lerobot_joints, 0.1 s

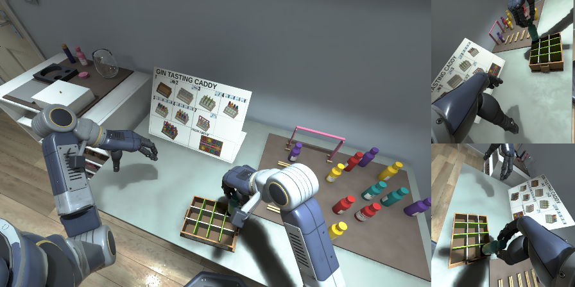R joints 4 9 -33 123 14 -95 -10, 355 -14 174, -2 -2 -100, 69 72 -2, 15, tips 15 28 124, 23 59 125, 6 59 126, -10 43 56, -22 42 51. L joints 43 29 -13 97 50 -115 -65, 428 300 183, 0 0 -100, -50 87 0, 96, tips 15 12 123, 21 -106 124, 4 -106 125, -13 -107 122, -28 -104 102. Torso joints 635. Base. Camera 109 10 710, 63 8 -78, 12 -99 0
{"right_j1.pos": 4.4, "right_j2.pos": 8.7, "right_j3.pos": -33.4, "right_j4.pos": 123.0, "right_j5.pos": 14.2, "right_j6.pos": -95.1, "right_j7.pos": -10.3, "right_grip.pos": 16, "right_thumb_x.pos": 14.5, "right_thumb_y.pos": 28.5, "right_thumb_z.pos": 124.2, "right_index_x.pos": 23.3, "right_index_y.pos": 58.7, "right_index_z.pos": 125.1, "right_middle_x.pos": 5.8, "right_middle_y.pos": 58.5, "right_middle_z.pos": 125.5, "right_ring_x.pos": -10.4, "right_ring_y.pos": 42.7, "right_ring_z.pos": 55.7, "right_little_x.pos": -21.7, "right_little_y.pos": 41.6, "right_little_z.pos": 51.2, "left_j1.pos": 43.0, "left_j2.pos": 29.1, "left_j3.pos": -13.4, "left_j4.pos": 96.6, "left_j5.pos": 49.6, "left_j6.pos": -115.4, "left_j7.pos": -65.2, "left_grip.pos": 100, "left_thumb_x.pos": 15.0, "left_thumb_y.pos": 12.0, "left_thumb_z.pos": 123.1, "left_index_x.pos": 21.1, "left_index_y.pos": -105.7, "left_index_z.pos": 124.2, "left_middle_x.pos": 4.0, "left_middle_y.pos": -106.2, "left_middle_z.pos": 125.3, "left_ring_x.pos": -12.5, "left_ring_y.pos": -106.9, "left_ring_z.pos": 121.5, "left_little_x.pos": -28.2, "left_little_y.pos": -104.4, "left_little_z.pos": 102.2, "t1.pos": 634.6, "forward.pos": 0.0, "left.pos": 0.0, "turn_left.pos": 0.0}

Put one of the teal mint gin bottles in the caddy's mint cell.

{"right_j1.pos": 4.5, "right_j2.pos": 8.3, "right_j3.pos": -33.4, "right_j4.pos": 123.1, "right_j5.pos": 14.0, "right_j6.pos": -94.8, "right_j7.pos": -10.6, "right_grip.pos": 1, "right_thumb_x.pos": 14.4, "right_thumb_y.pos": 40.4, "right_thumb_z.pos": 121.3, "right_index_x.pos": 22.5, "right_index_y.pos": 54.2, "right_index_z.pos": 123.6, "right_middle_x.pos": 5.4, "right_middle_y.pos": 51.1, "right_middle_z.pos": 122.0, "right_ring_x.pos": -10.7, "right_ring_y.pos": 43.0, "right_ring_z.pos": 55.2, "right_little_x.pos": -21.3, "right_little_y.pos": 41.6, "right_little_z.pos": 51.3, "left_j1.pos": 43.1, "left_j2.pos": 29.1, "left_j3.pos": -13.4, "left_j4.pos": 96.6, "left_j5.pos": 49.6, "left_j6.pos": -115.4, "left_j7.pos": -65.2, "left_grip.pos": 100, "left_thumb_x.pos": 15.0, "left_thumb_y.pos": 12.0, "left_thumb_z.pos": 123.1, "left_index_x.pos": 21.1, "left_index_y.pos": -105.7, "left_index_z.pos": 124.2, "left_middle_x.pos": 4.0, "left_middle_y.pos": -106.2, "left_middle_z.pos": 125.3, "left_ring_x.pos": -12.6, "left_ring_y.pos": -106.9, "left_ring_z.pos": 121.5, "left_little_x.pos": -28.2, "left_little_y.pos": -104.4, "left_little_z.pos": 102.2, "t1.pos": 634.6, "forward.pos": -0.1, "left.pos": 0.1, "turn_left.pos": 0.0}
